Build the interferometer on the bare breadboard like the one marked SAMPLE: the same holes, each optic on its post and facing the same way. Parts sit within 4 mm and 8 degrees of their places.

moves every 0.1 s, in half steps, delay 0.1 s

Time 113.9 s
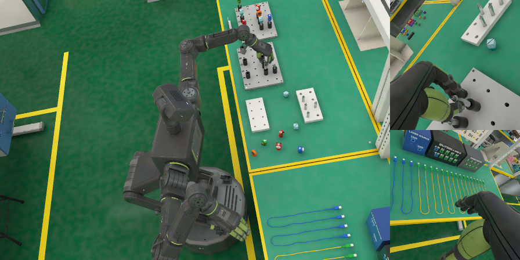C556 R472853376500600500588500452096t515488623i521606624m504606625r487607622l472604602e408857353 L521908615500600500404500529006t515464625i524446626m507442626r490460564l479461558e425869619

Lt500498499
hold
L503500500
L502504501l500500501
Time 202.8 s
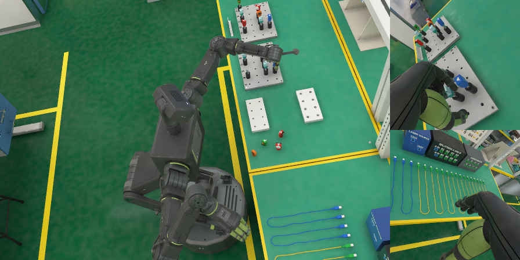C556 R472853376500600500588500452096t515488623i521606624m504606625r487607622l472604602e408857353 L533900596500600500499500400023t515479624i515427625m506456574r490460565l479461559e467860608

L495518395500526500500e527488480
L495520395500526500500e532476474
L496522398499524502500e532466469
L496520398497524500500e537460460
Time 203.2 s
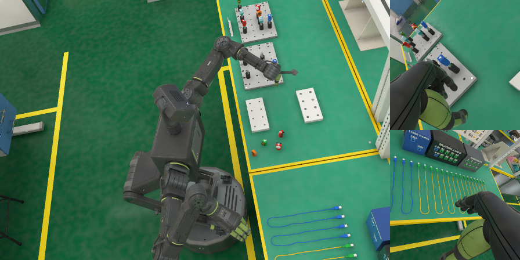C556 R472853376500600500588500452096t515488623i521606624m504606625r487607622l472604602e408857353 L533905573500600501480501402023t515479624i515427625m506456574r490460566l479461560e474855602

L497518399497524500500e539468457
L497518399500524500500e545480451
L496520398500524500500e548490448
L494520396497524500500e547494443
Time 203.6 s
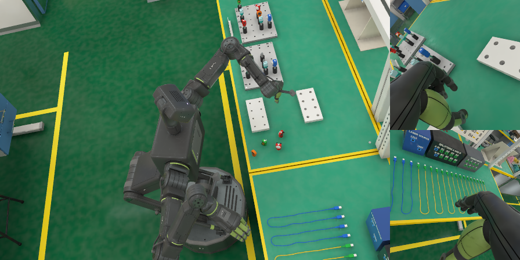C556 R472853376500600500588500452096t515488623i521606624m504606625r487607622l472604602e408857353 L532909550500600501463501407023t515479624i515427625m506456574r490460566l479461560e484850591

L494520396497526500500e545494439
L494518396500526500500
L495520402500524500500
L499524407497522500500
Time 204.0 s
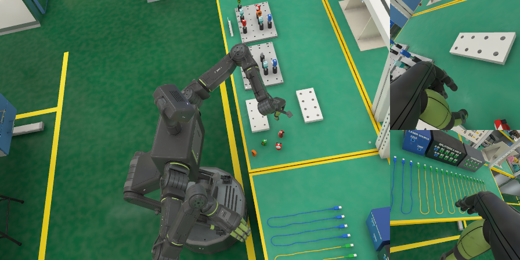C556 R472853376500600500588500452096t515488623i521606624m504606625r487607622l472604602e408857353 L531914527500600501446501416023t515479624i515427625m506456574r490460566l479461560e494850576

L500526426497518500500
L498526452498512499500e518504459
L497522473498506499500e511504475
hold
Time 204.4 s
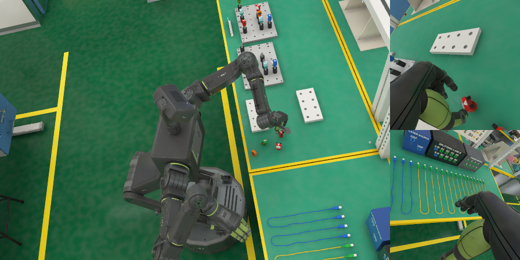C556 R472853375500600500588500452096t515488623i521606624m504606625r487607622l472604602e408857353 L531920515500600500438500422023t515479624i515427625m506456574r490460566l479461560e499851566

L499502502500502500500
hold
L499498502
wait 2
L499498504
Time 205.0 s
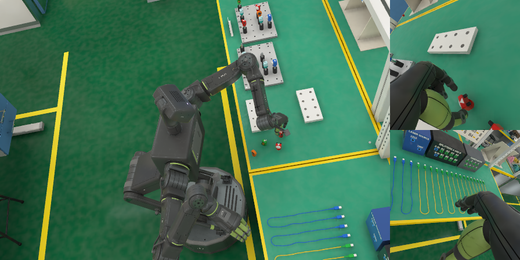C556 R472853376500600500588500452096t515488623i521606624m504606625r487607622l472604602e408857353 L531920514500600500437500422023t515479624i515427625m506456574r490460566l479461560e499852566

L498498506
hold
hold
hold
L498514503t500502500i500499500
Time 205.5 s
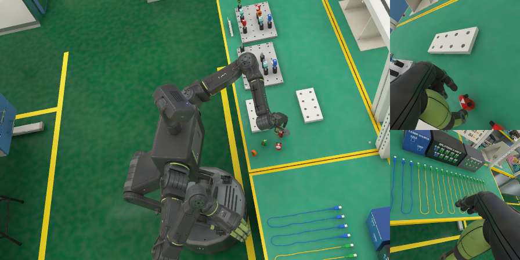C556 R472853376500600500588500452096t515488623i521606624m504606625r487607622l472604602e408857353 L531920515500600500437500422023t515479624i515427625m506456574r490460566l479461560e499852567

L496532505
L498538503
L499530502
L499516502
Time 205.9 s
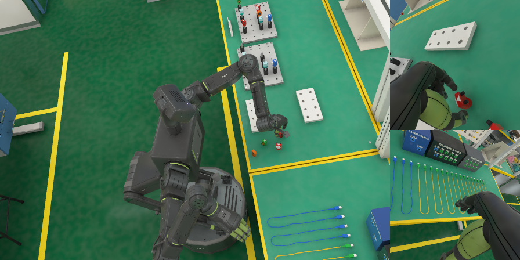C556 R472853376500600500588500452096t515488623i521606624m504606625r487607622l472604602e408857353 L530926515500600500437500422025t515481624i515426625m506456574r490460566l479461560e500855566

hold
hold
hold
Lt500488500i500511500
hold
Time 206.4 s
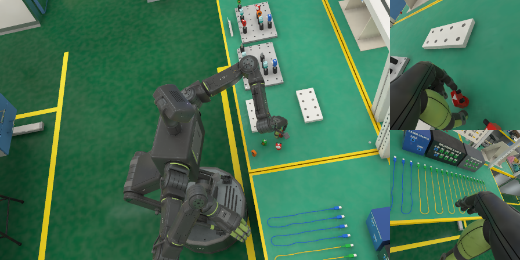C556 R472853376500600500588500452096t515488623i521606624m504606625r487607622l472604602e408857353 L530928515500600500437500422025t515481624i515426625m506456574r490460566l479461560e500856566

Lt500492500i500508500
Lt500497499i500504499
Lt501492497i501509497m500500497r500500498l501499498
Lt501487496i502513496r500500497
Lm500500497r500500497l501500497
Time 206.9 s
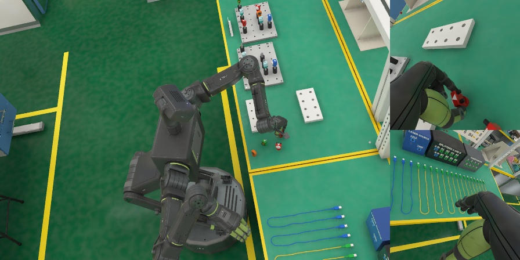C556 R472853376500600500588500452096t515488623i521606624m504606625r487607622l472604602e408857353 L530928515500600500437500422012t515473624i515434625m506456572r490460564l479461558e500856566

Lt501486497i502512497m500500497r500500497l500500497
Lm500500497r500500497
Lt501487497m500500497r500500497l500500498
Li501513496m500500497r500500497l501499498
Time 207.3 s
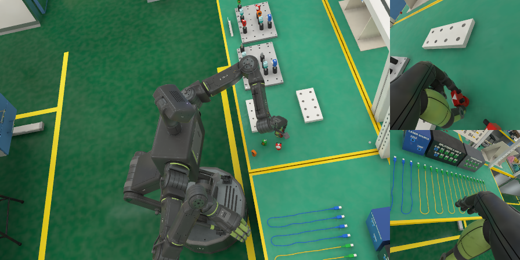C556 R472853376500600500588500452096t515488623i521606624m504606625r487607622l472604602e408857353 L530928515500600500437500422012t515472624i516434625m506456568r490460560l479461555e500856566

L498488506500502500500
L496470512500506500500m500500497r500499498l500499498
L490458530498514499500
L481456560500526500500e457474580
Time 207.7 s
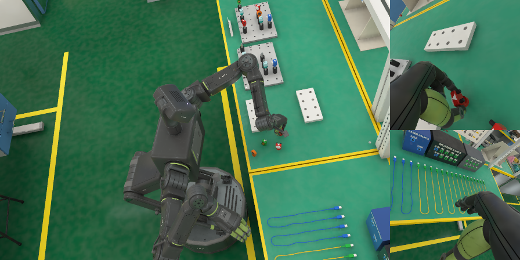C556 R472853375500600500588500452096t515488623i521606624m504606625r487607622l472604602e408857353 L530923518500600500433500426012t515472624i515434625m507456565r491459558l479459553e498853571

L470462585499536502500m500499498r499499499l500499499e432482609
L465470596499542502500e412498624
L464476600500544500500
L465478598500544500500r500499499l500500499
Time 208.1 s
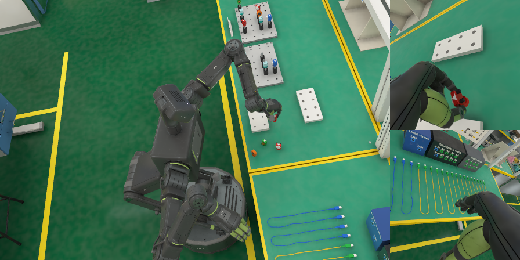C556 R472853376500600500588500452096t515488623i521606624m504606625r487607622l472604602e408857353 L524917535500600500416500446012t515472624i515434625m507455563r490459557l478458552e485851590

L465478598500544500500
L467480600500544500500
L468482601502544501500
L467482600502544501500
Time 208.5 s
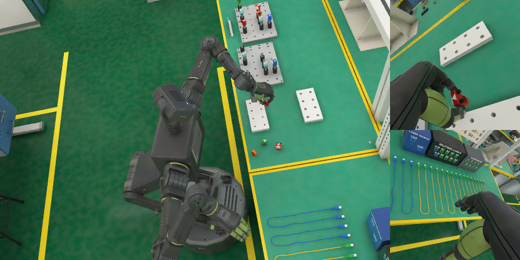C556 R472853376500600500588500452096t515488623i521606624m504606625r487607622l472604602e408857353 L516912557500600499403500477012t515472624i515434625m507455563r490458556l478459551e454864614

L468480598500544500500e372594513
L471478598500544500500
L470478595502546501500
L470480595502546501500
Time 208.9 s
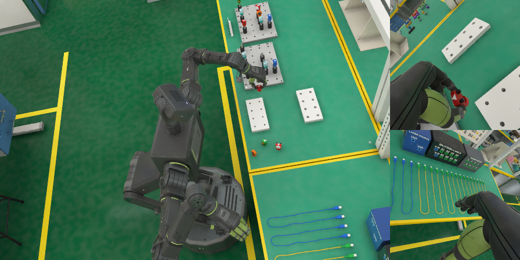C556 R472853376500600500588500452096t515488623i521606624m504606625r487607622l472604602e408857353 L508907581500600499401500514012t515472624i515434625m507455563r490458556l478459551e422886618

L469482596502546501500e463534490
L468484595503544500500e479526492
L470488592501542498500e492516494
L473492587500542500500e503502500
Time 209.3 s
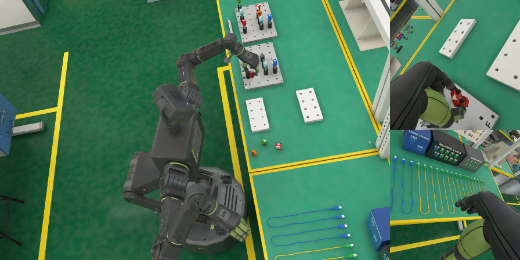C556 R472853376500600500588500452096t515488623i521606624m504606625r487607622l472604602e408857353 L501904602501600499411501546012t515472624i515434625m507455563r490458556l478459551e416893616

L478498571502534501500e506496502
L486508547503522502500
L493508522502512501500
L500504507
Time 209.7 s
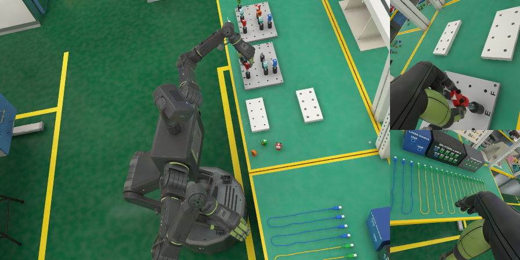C556 R472853376500600500588500452096t515488623i521606624m504606625r487607622l472604602e408857353 L497904613500600499421500561012t515472624i515434625m507455563r490458556l478459551e417892616

L502500501
L501500498502500501500
hold
L502502497500502500500
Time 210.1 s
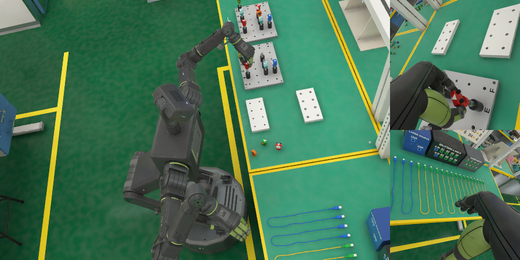C556 R472853376500600500588500452096t515488623i521606624m504606625r487607622l472604602e408857353 L496905613500600500421500562012t515472624i515434625m507455563r490458556l478459551e417892616

L502508497500506500500
L502514497500506500500
L502518497
L501514498
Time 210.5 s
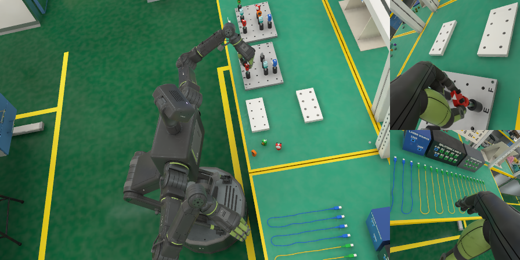C556 R472853376500600500588500452096t515488623i521606624m504606625r487607622l472604602e408857353 L497908613500600500423500564012t515472624i515434625m507455563r490458556l478459551e416892616

hold
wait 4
L504500498
hold
hold
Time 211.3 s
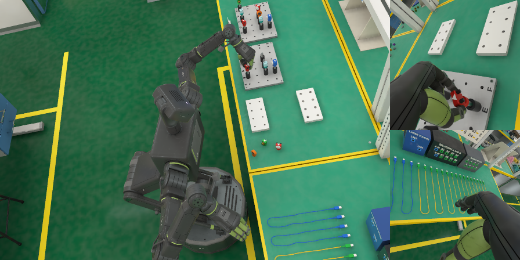C556 R472853376500600500588500452096t515488623i521606624m504606625r487607622l472604602e408857353 L497909613500600500423500564012t515472624i515434625m507455563r490458556l478459551e416892616

hold
L501504498
L501508498
L501506498
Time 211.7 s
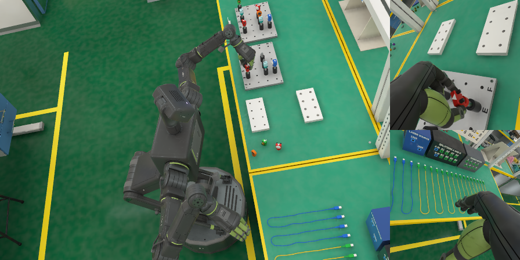C556 R472853376500600500588500452096t515488623i521606624m504606625r487607622l472604602e408857353 L497910613500600500423500564012t515472624i515434625m507455563r490458556l478459551e415893616

Lt500487496r500499500
hold
hold
Lt500493499i501507499
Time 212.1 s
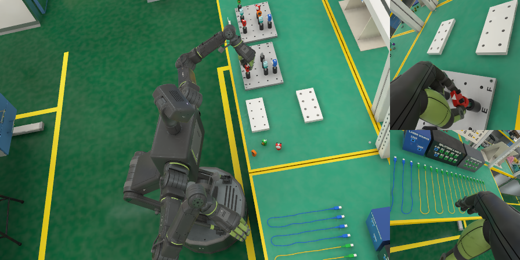C556 R472853376500600500588500452096t515488623i521606624m504606625r487607622l472604602e408857353 L497910613500600500423500564012t515472624i515434625m507455563r490457556l478459551e415893616

L503502500t501500500i500500501r500501500
Lt500502500i500498500
Lt500504500i500496499
Lt500507500i500493499m500501503r500501502l500501501
Lt500507500i500493500m500501507l501503503
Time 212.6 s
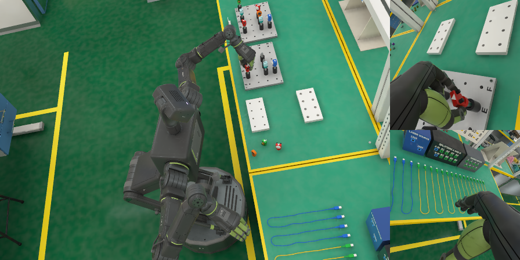C556 R472853376500600500588500452096t515488623i521606624m504606625r487607622l472604602e408857353 L497910613500600500423500564018t515476624i515431625m507455563r490458556l478459551e415893616

Lm500502507r500501506l501502505
Lt500502500m500501507r500501504
L501486498m500500505
L501466498r500500502l500500502
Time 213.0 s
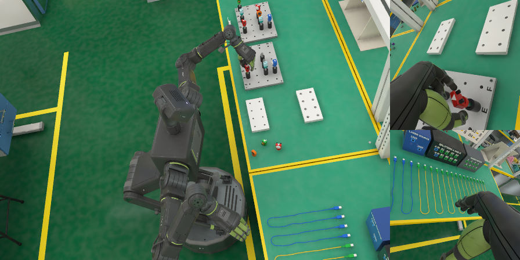C556 R472853376500600500588500452096t515488623i521606624m504606625r487607622l472604602e408857353 L497910613500600500423500564025t515481624i515425625m507457572r490460562l479461556e416892616

L503452482499502502500r500500502e521490505
L505446452498502503500r500500502l500500502
L504458424496504505500r500500502
L500482406494504505500r500500502l501500502
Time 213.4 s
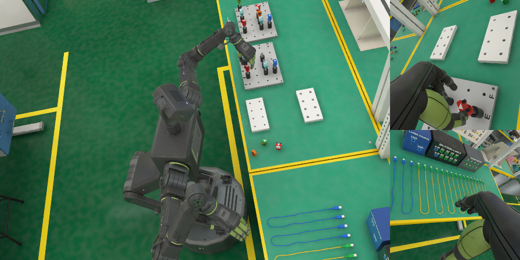C556 R472853376500600500588500452096t515488623i521606624m504606625r487607622l472604602e408857353 L497900606499600498424500565026t515481624i515425625m507457574r490460564l478461558e420890617

L498500397492504507500r500500502e504500501
L498510394492504507500l500500501e507502500
L499514393492504507500e510492503
L501514394491506506500e515486503
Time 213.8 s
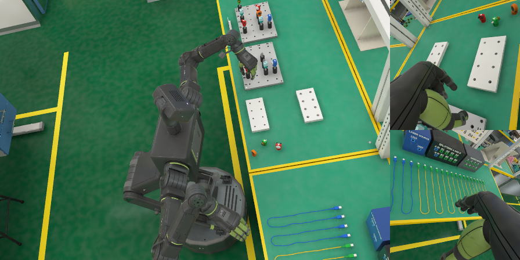C556 R472853376500600500588500452096t515488623i521606624m504606625r487607622l472604602e408857353 L497900583494600494426499568026t515481624i515425625m507457574r490460566l479461559e421888617

L500512396491506506500e525482503
L501512397492504507500e531476505
L501512397492504507500
L501512397491504506500
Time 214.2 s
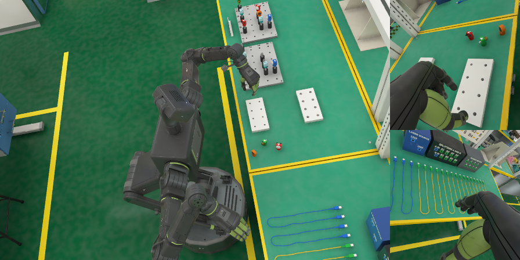C556 R472853376500600500588500452096t515488623i521606624m504606625r487607622l472604602e408857353 L496903560488599489429499571026t515481624i515425625m507457574r490460566l478461560e428883619

L501514397491504506500
L501514397492504507500
L503514398492504507500
L503514401491504506500
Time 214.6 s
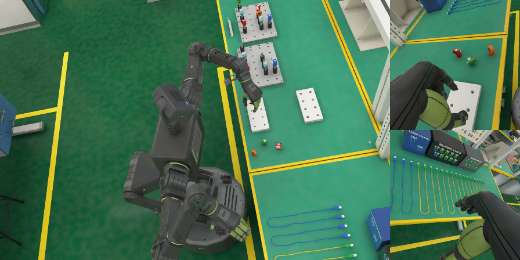C556 R472853376500600500588500452096t515488623i521606624m504606625r487607622l472604602e408857353 L496906537482597485432499573026t515481624i515425625m507457574r490460566l478461560e442871618

L503512401491504506500
L504510396492504507500e596436461
L504512396492504507500e598434448
L504514399494504505500
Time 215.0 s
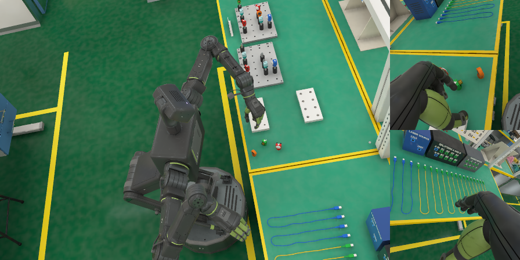C556 R472853376500600500588500452096t515488623i521606624m504606625r487607622l472604602e408857353 L496909514476595480434499575026t515481624i515425625m507457574r490460566l478461560e463858610

L501522407492504504500
L501534414492502504500
L500540436495502504500
L502538464
